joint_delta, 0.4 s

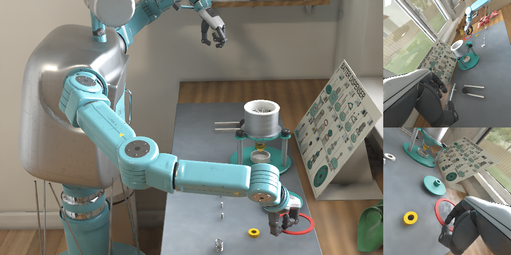R joints 80 57 -63 52 107 -67 -60, 613 -457 44, 0 0 -100, 70 71 0, 0, tips 18 35 106, 19 54 108, 7 44 66. L joints 115 77 -72 120 104 -78 6, 450 287 273, 0 0 -100, -76 64 0, 13, tips 17 -27 106, 17 -67 107, 7 -43 74. Torso joints 200. Base. Camera 448 -1522 865, -4 89 -45, 100 3 -3

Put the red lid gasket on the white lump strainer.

R507512500536492498531500t500504498i501495497m500501497 L500501500500500500500501t500500500i500500500m500500499 B500500500
